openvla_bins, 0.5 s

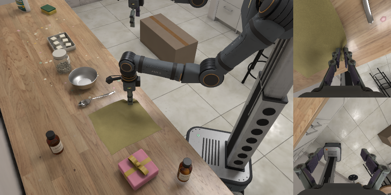R -63 -424 1347, -1 68 73, 22 -72 66, 106. L -76 12 1129, -2 67 74, -4 -74 67, 11. Camera 1768, 1 -68 -73

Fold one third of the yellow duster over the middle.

128 128 128 128 128 128 255 128 131 126 127 128 128 12
